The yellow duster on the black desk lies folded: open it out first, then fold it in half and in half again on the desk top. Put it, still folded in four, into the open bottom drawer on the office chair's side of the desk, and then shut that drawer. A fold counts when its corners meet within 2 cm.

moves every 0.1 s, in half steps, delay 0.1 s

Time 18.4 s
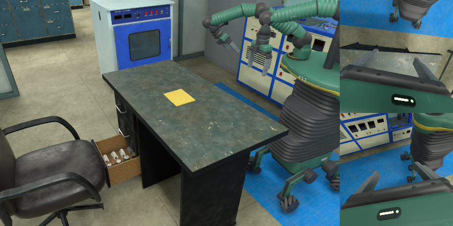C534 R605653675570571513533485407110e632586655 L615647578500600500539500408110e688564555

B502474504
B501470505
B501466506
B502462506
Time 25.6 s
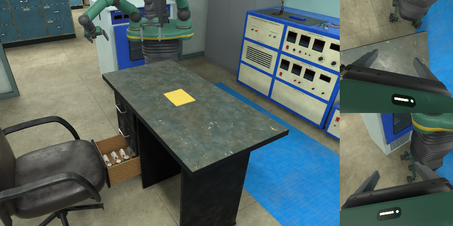C534 R370654720507570571599484505110e400584741 L466647703500600500599500512110e511563768

B521440571
B520443567
B518447563
B517451559
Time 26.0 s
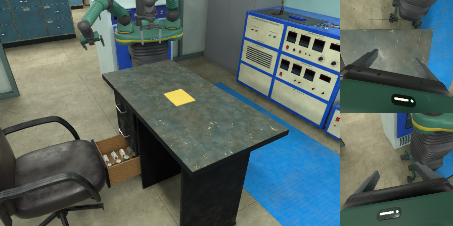C534 R370654688492570571595484526110e394584715 L468648691500600500595500532110e498563765

B515454554
B513458548
B511463542
B510469536
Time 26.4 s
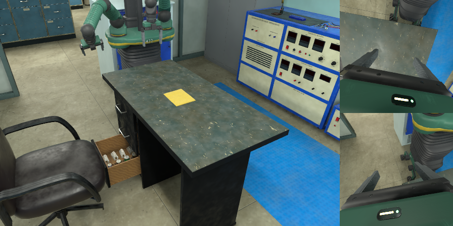C534 R374653666482571568590485540110e394585695 L470647685500600500589500546110e488564760

B509473531
B507479524
B504485518
B502491511
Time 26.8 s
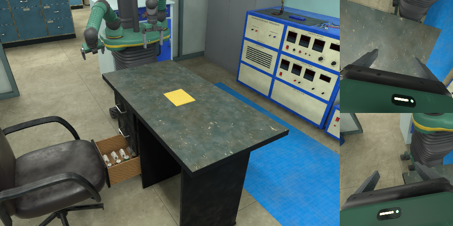C534 R377654654477570567587484547110e395585685 L472648679500600501585500553110e484564756

B501495504
B502494501
B505486500
B507474499
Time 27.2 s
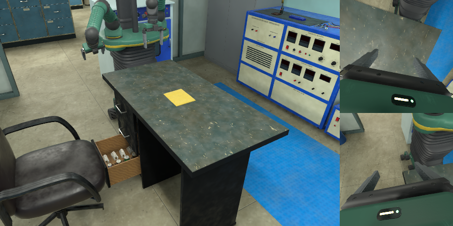C534 R377653652476571566587485548110e393585681 L472647678500600500584500554110e482564754

B510464499
B513455500
B515448500
B516443500
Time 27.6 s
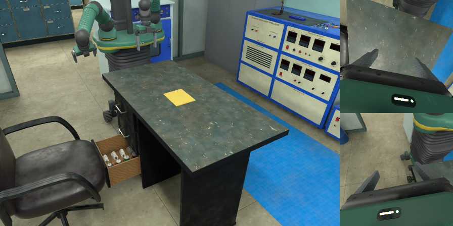C534 R363654636476571567587485547110e379586666 L457648663500600500584500553110e468565738

B517440500
B518438500
B518438500
B517440500
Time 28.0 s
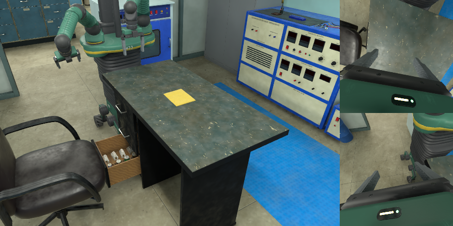C534 R344654615476570567587484547110e361586646 L438648641500600500584500554110e450564718

B516444499
B515449499
B513457500
B510466500
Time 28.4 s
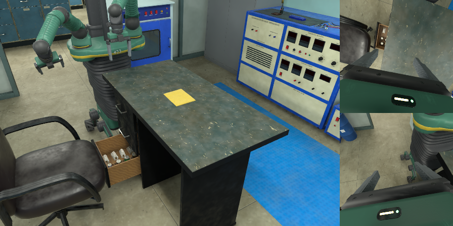C534 R327654597476570567587484547110e345585628 L422648623500600500584499553110e434564700

B506476500
B503487500
hold
hold
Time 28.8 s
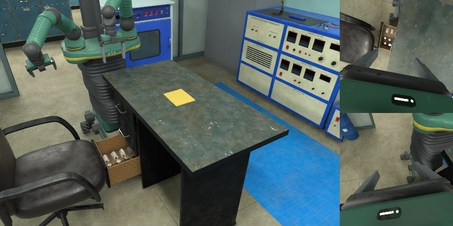C534 R323654592476570567587484547110e341585624 L418648618500600500585499553110e430564696

hold
hold
hold
hold
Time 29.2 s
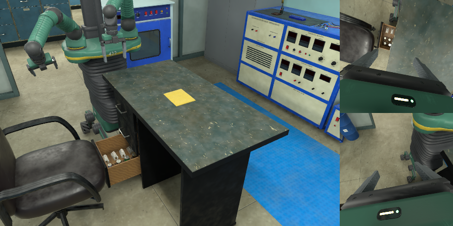C534 R324654593476570567587484547110e340585623 L418648619500600500585500553110e430564695

hold
hold
hold
L547510494494500497470
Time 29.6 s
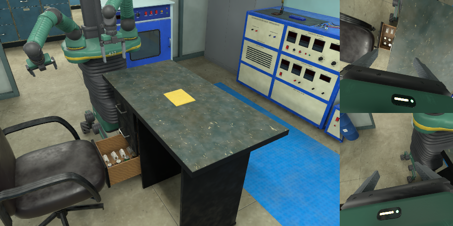C534 R323654593476570567587484547110e340586623 L419648619500600500585500553110e429564695

L591522485487500493500
L614526483486502491500
L615524482483502491500
L615526482483500491500
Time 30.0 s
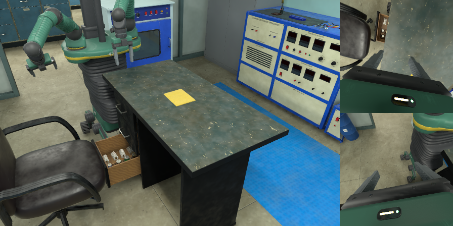C534 R324654593476570567587484547110e340586623 L439653615506599491585500553080e435564697

L612526482485500490500
L612526482485502490500
L612524482485502490500
L612524482483500491500
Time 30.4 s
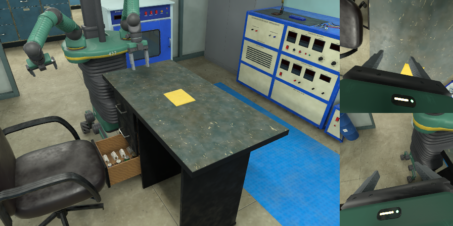C534 R323654593476570567587484547110e340586623 L463659610512597481585500552080e443566697

L612524482483500491500
L612524482483502491500
L614524480485502490500
L614524480483500488500
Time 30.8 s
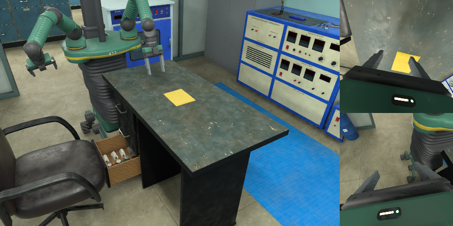C534 R323654593476570567587484547110e340586623 L486665606517594471586500551080e452571695

L604522481483500491500
L567512489489500494500
L526502498
hold
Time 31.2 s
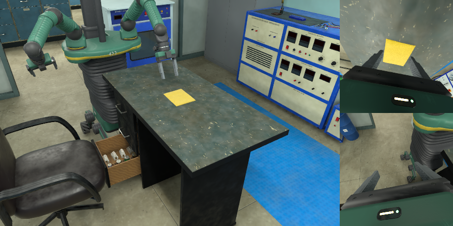C534 R324654593476570567587485547110e340586623 L501669603521591464586500551080e458576694

hold
hold
L501498501
L504502499
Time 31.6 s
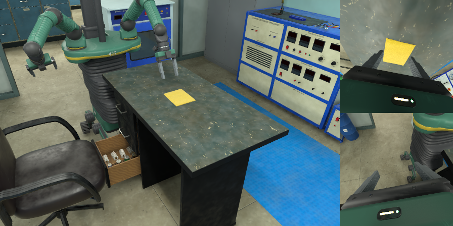C534 R323654593476570567587484547110e340586623 L500669603522591464586500551080e457575694

L515518481
L528538460
L537552449
L540554446
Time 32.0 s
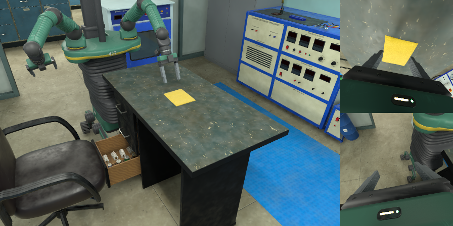C534 R323654593476571567587484547110e340586623 L505676596521591464586500551080e461586688

L537550446
L532546450
L522530471
hold
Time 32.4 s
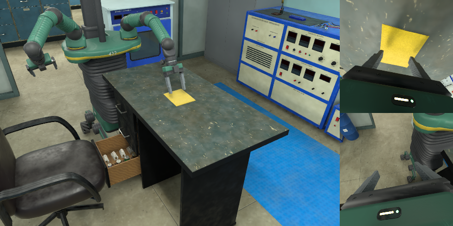C534 R324654592476570567587484547110e340585623 L512686586521591464586500551080e464606679

hold
hold
hold
hold
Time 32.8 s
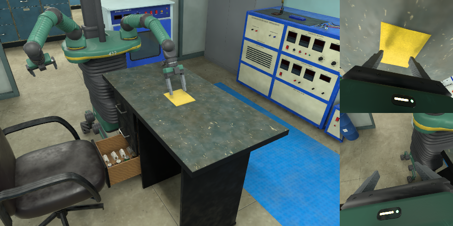C534 R323654593476570567587484547110e340585623 L512686586522591464586500551080e464606679

hold
L498494504
hold
hold
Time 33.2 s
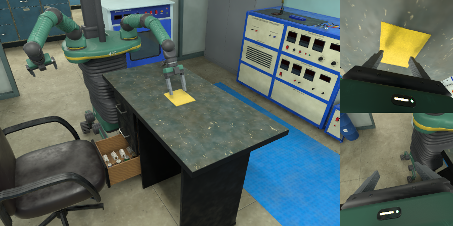C534 R323654593476570567587484547110e340586623 L512685586522591464586500551080e464605679

hold
L506510503500502500470
L511522503
L510526504
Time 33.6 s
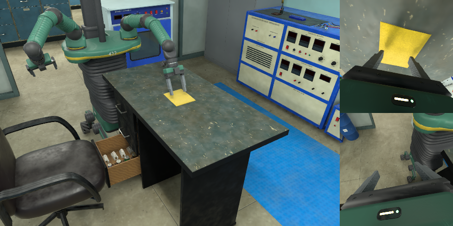C534 R323654593476570567587484547110e340586623 L513689586521591464586500551056e464608679

L504520504
L500516503
L500514503
L498510504
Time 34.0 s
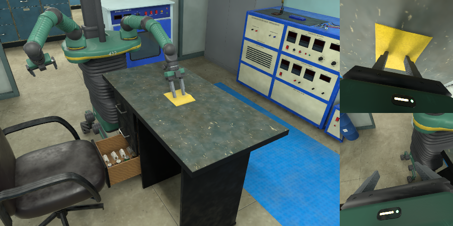C534 R323654593476571567587484547110e340585623 L514691586522591463586500551050e465610679

hold
hold
hold
R515500505500492497460 L488506514501502501500
R531502506500484492460 L475504526503508503500
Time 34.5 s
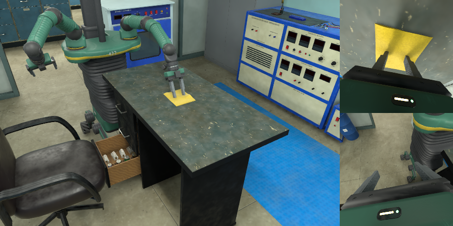C534 R323654593476571567586484548110e341585623 L513691586522590463586500550050e465608679

R558504511499470482460 L455504546506514503500
R577508515499460476460 L438504562508520503500
R589510515499454473471 L428504569510524502500
R592512515499452473500 L426504570511524503500e498438535
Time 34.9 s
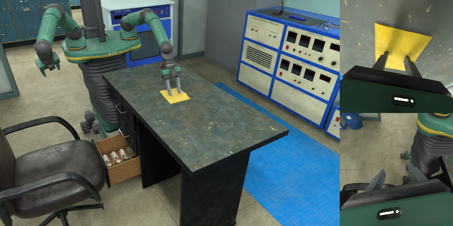C534 R339656595470575559566472569050e347579628 L502691596517592464592498539050e464592685

R592512515498452472500 L426504570511524503500
R590512516498454472500 L426504570511524503500
R589512515499454473500 L426506570511524503500
R590512514499454473500 L428506569511524503500
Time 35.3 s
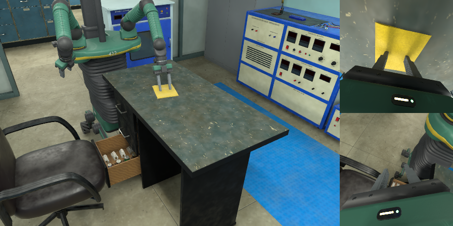C534 R355659597467581549537463585050e352575633 L489691608511594467597497525050e462580693

R592512512499454473500 L429506570511524503500
R592512515498454472500 L427506572511524503500
R592512515498452472500 L426506570511524500500
R592512515501452472500 L427506572511524500500
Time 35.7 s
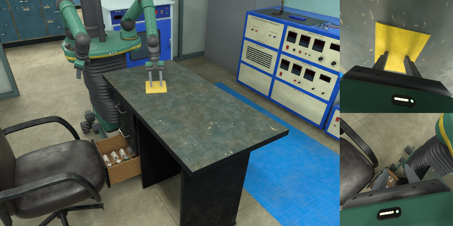C534 R374662600468587537498460592050e357572636 L475691622505596471600498508050e459572699

R593514514501454472500 L426506570510524502500
R594514515498454472500 L429506570511524503500
R594512515498454472500 L429506570513526502500
R592510515499454473500 L429504570511524500500
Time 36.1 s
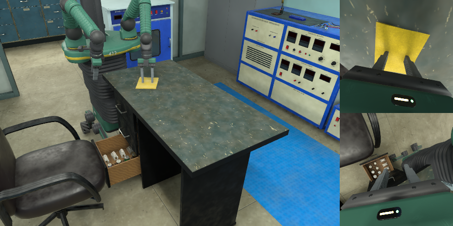C534 R394666603475593527459465584050e361573637 L460692635499597477600499492050e455566704

R587512514499456473500 L435500562510522502500
R582512513499458473500 L446494551507518502500
R573508513499464479500 L469482532506510500500
R563506511499470482500 L488470514503504500500
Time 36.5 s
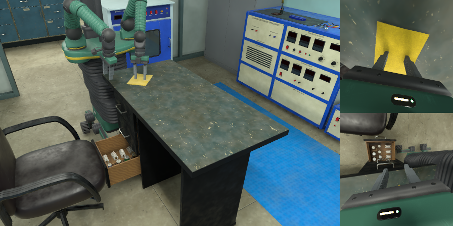C534 R412669605485597520429475566050e365575637 L448691647496598482598500478050e450562708

R562508513499470482500 L500468511
R568510516499468479500 L505472517
R579512522499462476500 L511478529500502500500
R584516528499460476500 L515486539
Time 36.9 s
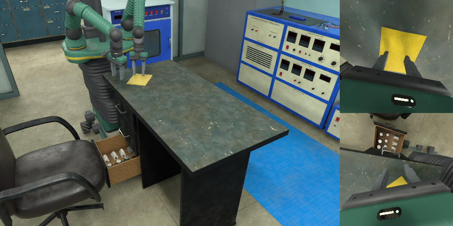C534 R426671608494598518413486548050e369578636 L449685649496598483597500477050e449558714

R578520539498464477500 L516492540
R565526551499472482500 L513494534501502501500
R546532566500484489500 L509498527
R531538576 L507500521
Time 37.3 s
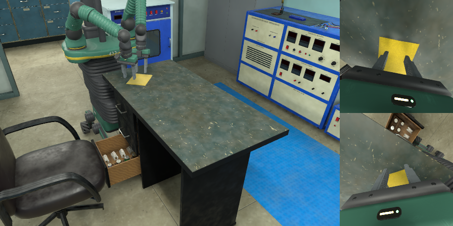C534 R442676617503599517403499526050e373581636 L452684657496598483597500476050e450557719

R519540581 L505502517
R514536575 L505502514
R510522548
R504506518 L501498504
